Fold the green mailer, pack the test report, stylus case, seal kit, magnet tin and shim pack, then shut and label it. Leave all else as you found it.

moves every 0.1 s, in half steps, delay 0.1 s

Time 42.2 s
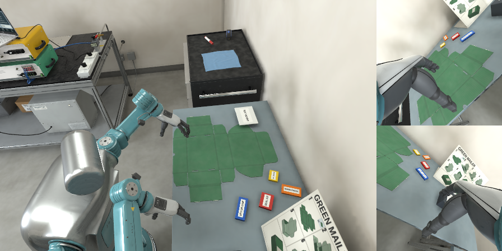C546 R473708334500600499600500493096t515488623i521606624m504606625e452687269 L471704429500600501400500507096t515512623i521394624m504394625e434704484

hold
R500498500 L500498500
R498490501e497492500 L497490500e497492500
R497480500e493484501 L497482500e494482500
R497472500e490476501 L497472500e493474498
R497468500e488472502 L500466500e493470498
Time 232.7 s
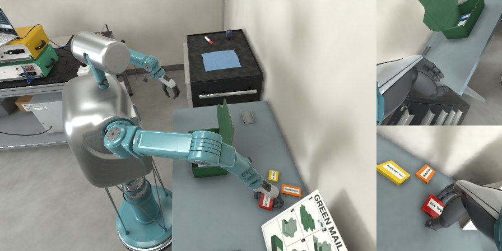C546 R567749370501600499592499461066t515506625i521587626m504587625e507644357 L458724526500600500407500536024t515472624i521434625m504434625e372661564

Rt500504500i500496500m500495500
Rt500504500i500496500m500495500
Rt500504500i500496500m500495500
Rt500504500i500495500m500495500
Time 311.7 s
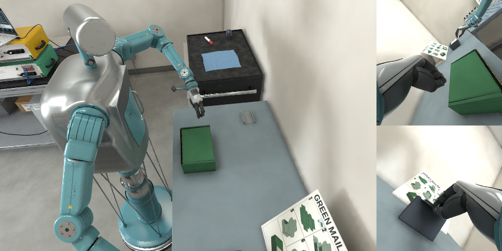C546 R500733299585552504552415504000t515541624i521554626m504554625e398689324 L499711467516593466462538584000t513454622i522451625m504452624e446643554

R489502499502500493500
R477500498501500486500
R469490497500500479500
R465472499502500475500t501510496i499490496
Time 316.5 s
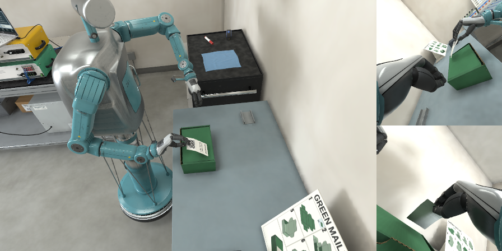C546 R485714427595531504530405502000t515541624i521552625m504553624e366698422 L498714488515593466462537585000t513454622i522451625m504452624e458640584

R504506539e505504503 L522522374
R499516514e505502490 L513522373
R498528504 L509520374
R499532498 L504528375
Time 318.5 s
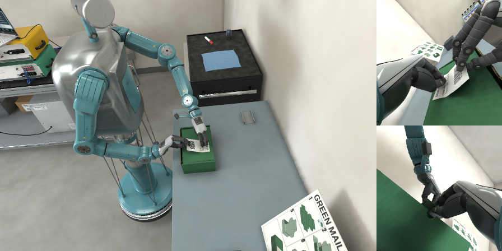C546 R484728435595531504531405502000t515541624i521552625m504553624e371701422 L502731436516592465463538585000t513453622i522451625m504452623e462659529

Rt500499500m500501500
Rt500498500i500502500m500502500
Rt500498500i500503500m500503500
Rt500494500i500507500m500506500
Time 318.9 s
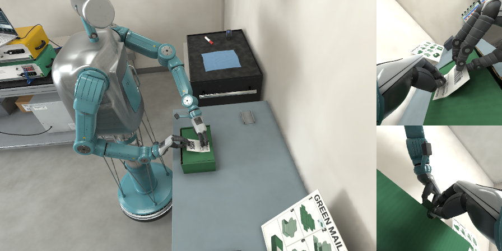C546 R484728435595531504530405502000t515539624i521554625m504555625e371701422 L502731436516592465463538585000t513453622i522451625m504452623e462659529

R502502499t500493500i500507500
Rt501493500m500504501
Rt501495500
Rt501495500
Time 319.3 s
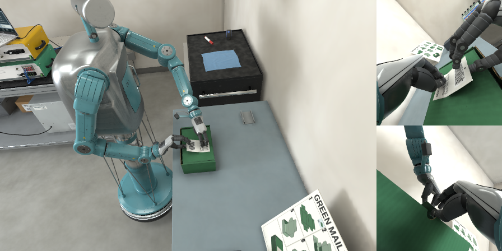C546 R484728435595530504530405502013t515533624i521561625m504561625e371701422 L502731436516592465463538585000t514452622i522451625m504452623e462659529

hold
Rt500496501
hold
Rt500495501
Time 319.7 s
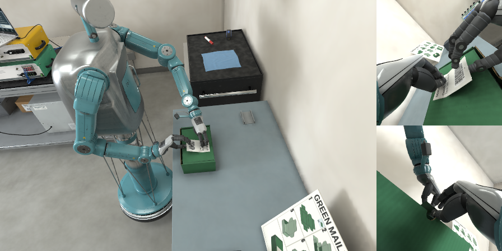C546 R484728435595530504530405502014t515532624i521561625m504561625e371701422 L502731436516592465463538585000t513452622i522451625m504452623e462659529

Rm500501500
R499502498t500495501
R499498498e497498490
R496498498e496496485
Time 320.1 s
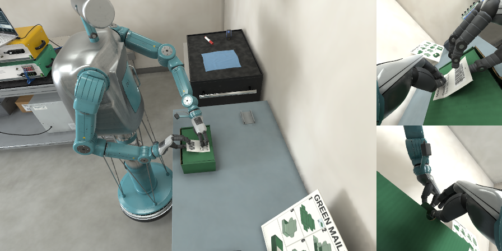C546 R484727435595531504531405502016t515530624i521561625m504561625e371701422 L502731436516592465463538585000t514452622i522451625m504452623e462659529

R493500498t500498501e496496485
R490502498t500500501e494496487
R490502498t500502500e492496488
R489500499t500503499e492496488
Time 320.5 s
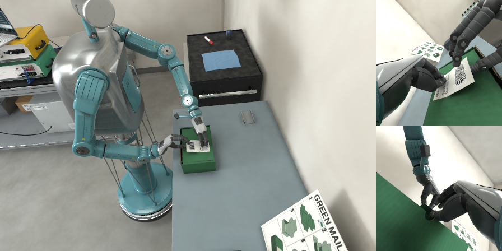C546 R483727435595531504530405502019t515528626i521561625m504562625e370700419 L502731436516592465463538585000t514452622i522451625m504452623e462659529

R489500499t500503499e491494487
R487500498t500504499e491494487
R486500499t500505498e491494487
R486500499e490494488
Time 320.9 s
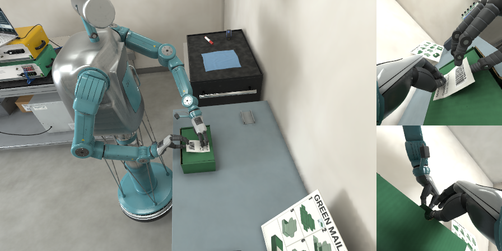C546 R482727435595530504530405502018t516528626i521561625m504562625e370700417 L502731436516593465463538585000t514452622i522451625m504452623e462659529

R485498497t500505498e490492488
R485498497t500505498e488492486
R484498500t499504499e491494487
R493502501t499500500e497496487 Lt506474485
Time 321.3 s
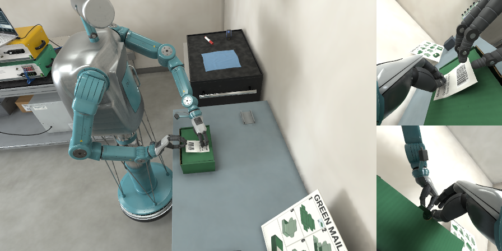C546 R479727434595530504530405502013t515533623i521561625m504562625e368699414 L502731436516592465463538585000t514452621i522451625m504452623e462659529

R497502500t500499501e500496487
R496502498e500498487
R493502498e498498488
R493500498e498496488
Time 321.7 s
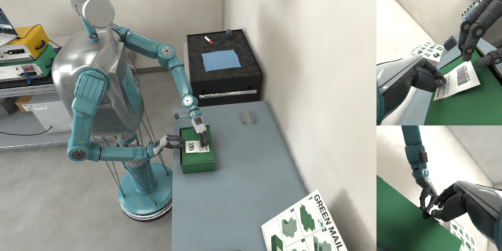C546 R477727434595531504531405502014t515533624i521561625m504562625e368698411 L502731436516592465463538585000t514452621i522451625m504452623e462659529

R494500500e500496487
R493502501e500496487
R493502501e498498488
R492502499
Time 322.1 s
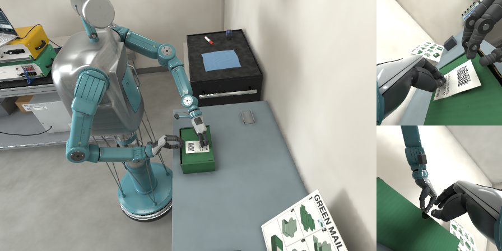C546 R475727434595531504531405502014t515533624i521561625m504562625e367697408 L502731436516592465463538585000t514452621i522451625m504452623e462659529

R492502499
R489502499
R486502499
R483500499
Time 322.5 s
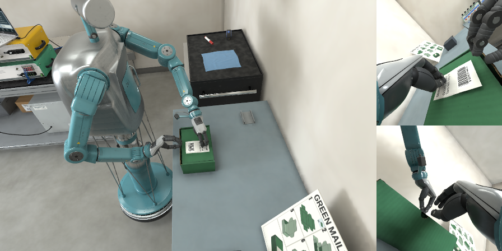C546 R473727434595531504531405502014t515533624i521561625m504562625e366696408 L502731436516592465463538585000t514452621i522451625m504452623e462659529

R483500499
R489500499
hold
hold
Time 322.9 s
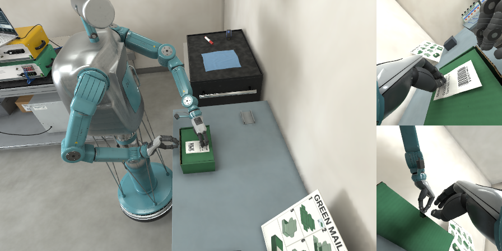C546 R469727434595531504531405502014t515533624i521561625m504562625e364695407 L502731436516592465463538585000t514452621i522451625m504452623e462659529

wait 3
R503502497
hold
R503502497
hold
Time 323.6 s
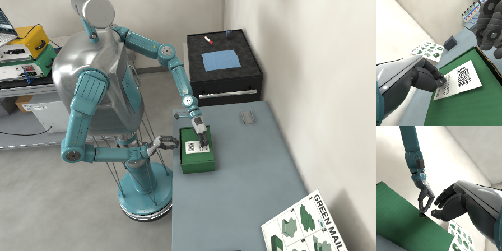C546 R470727434595531504531405502014t515533624i521561625m504562625e364695407 L502731436516592465463538585000t514452621i522451625m504452623e462659529

hold
R483470496499500514500 L501502504
R465440490498498525500 L500492503
R471432472497494524500 L479488500
R487442454497490518500 L455492496
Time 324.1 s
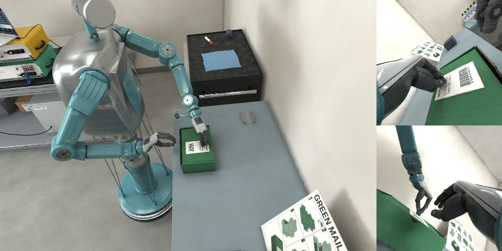C546 R465720432591542505542409503014t515533624i521561625m504562625e356689406 L502730436516593466462538585000t514452622i522451625m504452624e463657529

R497450432499484514500 L463506497e502492506
R499458412499478511500 L483514499e497514505
R502468388498472510500 L496516501e494520505
R505476380500470506500 L498514501e494518502
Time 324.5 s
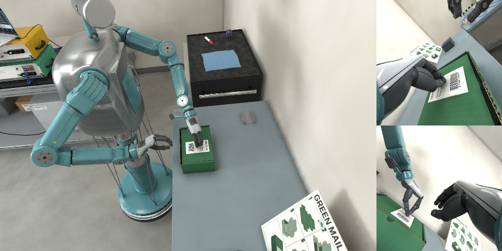C546 R464710417584551516550414511014t515533624i521561625m504562625e352675389 L496731436515593466462537585000t513452621i522451625m504452624e464655530

R508484420500480503500 Le496512501
R507494471500494500500
R502500496 L500498503
L497490503e505490506
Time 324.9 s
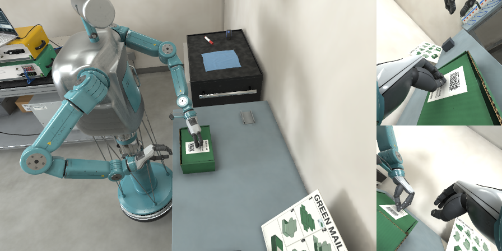C546 R465707404581553527550415517014t515533624i521561625m504562625e361660368 L496731436516593466463538585000t514452621i522451625m504452623e463656530

L480488498e505492509
L463496497e503498510
L466506497e498508507
L483514499e494518502
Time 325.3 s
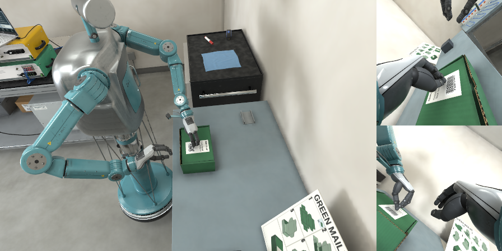C546 R465707404581553526550415517014t515533624i521561625m504562625e361660369 L491730435515593466463537585000t514452621i522451625m504452624e464655532

L496516498e493520501
L500514500e494518502
Le496514501
hold
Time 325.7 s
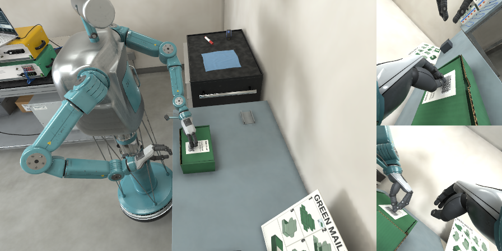C546 R465707404581553526550415517014t515533624i521561625m504562625e361661369 L490731435516593466463538585000t514452621i522451625m504452623e463658533

L501500502
L497488500e505492506
L480486498e503498510
L461494497e499508511
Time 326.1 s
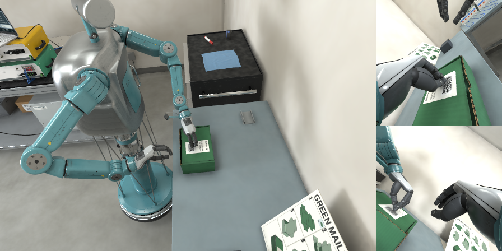C546 R465708404581553526550415517014t515533624i521561625m504562625e361661369 L489730435515593466462537585000t514452621i522451625m504452623e464658533

L466506500e495518510
L483514501e492522506
L496516501e491522505
L498514501e493518504
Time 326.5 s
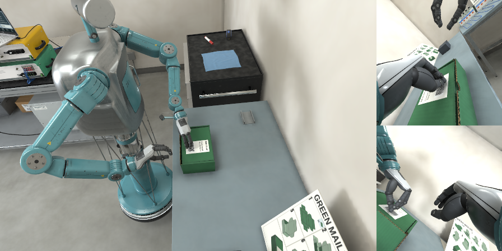C546 R465707404581553526550415517014t515533624i521561625m504562625e361660369 L483731435515593466462537585000t514452621i522451625m504452623e463660535

Le496512501
hold
L500510500
hold
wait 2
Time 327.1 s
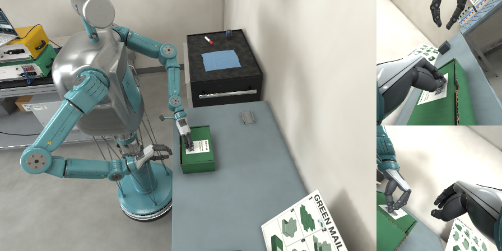C546 R465707404581553526550415517014t515533624i521561625m504562625e361660369 L483731435516593466463538585000t514452621i522451625m504452623e462662536

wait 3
L498498501
L498480507e504492515
L499442533e516470550
L496410564e526438580
L495408590
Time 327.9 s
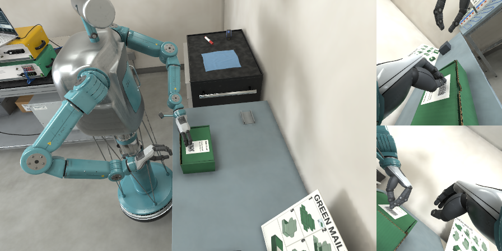C546 R465707403581553526550415517014t515533624i521561625m504562625e361660369 L483726438515593466462537585000t514452621i522451625m504452623e464659540

L493426606
L493448621
L493462624
L496478582
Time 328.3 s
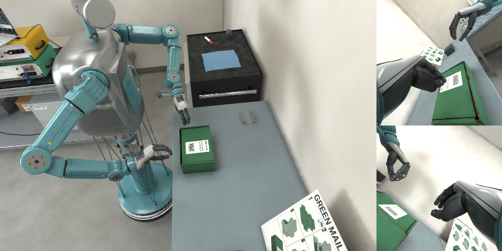C546 R465707403581553526550415517014t515533624i521561625m504562625e361660369 L482710459516593466462538585000t514452621i522451625m504452623e465647564

L497492531
hold
hold
hold
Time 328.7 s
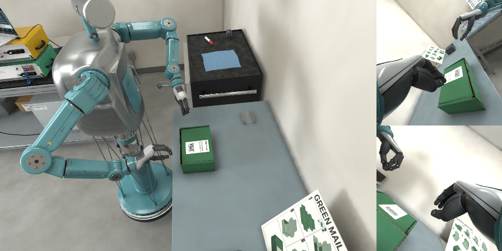C546 R465707403581553526550415517014t515533624i521561625m504562625e361661369 L481707470515593466463538585000t514452621i522451625m504452623e462643574

hold
L503502500
R499500498 L503502500
hold
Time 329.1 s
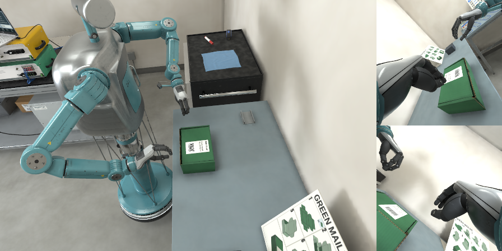C546 R465707404581553526550415517014t515533624i521561625m504562625e361661369 L481707470515593466463537585000t514452621i522451625m504452623e462643574

hold
hold
hold
R497490487t500494500i500506500m500505500 L495488515t505480489i497516491m501505497
R492478472t500488500i500511500m500511500e481484508 L488478529t502505501i499494501m500485503
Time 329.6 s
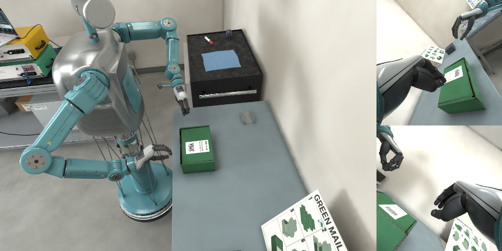C546 R465707404581553526550415517014t515533624i521561625m504562625e361660369 L481707470515593466463537585000t514452621i522451625m504452623e462643574

R490470467t500484500i500515500m500515500e459496532 L484472534t501536504i500465502m498462503
R488472468t500483500i500517500m500517500e455508543 L485472531t500547503i500463501m499458501
R492484478t500482500i500517500m500517500e471508530 L491482521t501540501i499468499m501472499
Rt500482500i500517500m500517500e487508516 Li499483498m501487499
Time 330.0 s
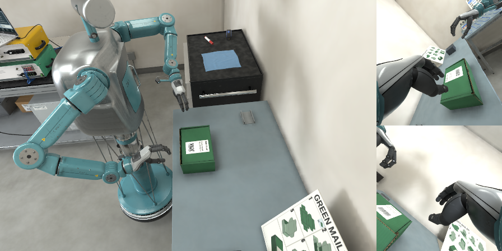C546 R463702397581553526550415517046t515517625i521577625m504578626e354659373 L478702476515593466462538585045t515481626i522423627m503419627e460638580

Rt500488500
Lm500498500
hold
hold
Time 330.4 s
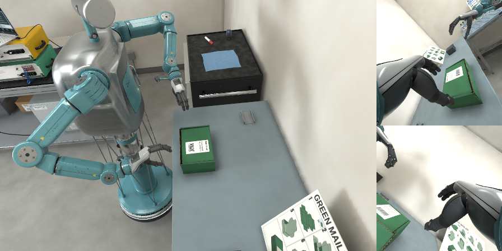C546 R462701396581553526550415517080t515499625i521594625m504594626e353660375 L478701477515593466462537585080t515501624i521406625m504406626e460638581

hold
hold
hold
L500500497
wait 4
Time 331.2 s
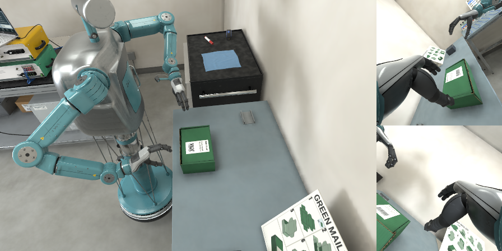C546 R463701396581553526550415517080t515499625i521594625m504594626e353660375 L478701477515593466462537585080t515501624i521406625m504406626e460638581

hold
hold
hold
hold
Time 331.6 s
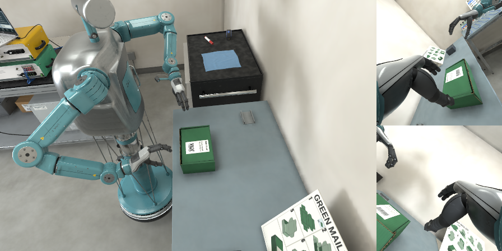C546 R463701396581553526550415517080t515499625i521594625m504594626e353660375 L478701477515593466462537585080t515501624i521406625m504406626e460638581

hold
hold
hold
hold
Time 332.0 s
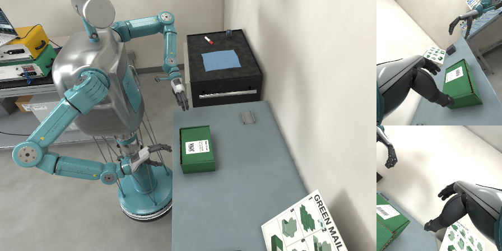C546 R462701396581553526550415517080t515499625i521594625m504594626e353660375 L478701477515593466462537585080t515501624i521406625m504406626e460638581

done
